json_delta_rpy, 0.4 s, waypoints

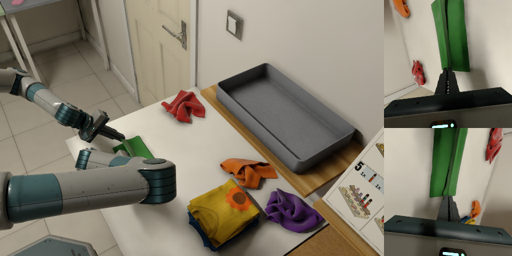R 544 -75 70, 64 0 -77, 77 0 64, 2. L 558 154 61, 64 -11 -76, -77 0 -64, 3. Base. Camera 300 -798 1115, 37 58 -73, 84 -54 0

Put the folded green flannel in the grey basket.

{"right": {"position": {"x": -23.8, "y": -0.2, "z": -24.3}, "rotation": {"roll": 0.0, "pitch": -4.9, "yaw": 0.0}, "grip": 0.00}, "left": {"position": {"x": -21.4, "y": 0.3, "z": -22.6}, "rotation": {"roll": 0.4, "pitch": -5.0, "yaw": 0.0}, "grip": 0.03}, "base": {"forward": 0.1, "left": -0.1, "turn_left": 0.0}}
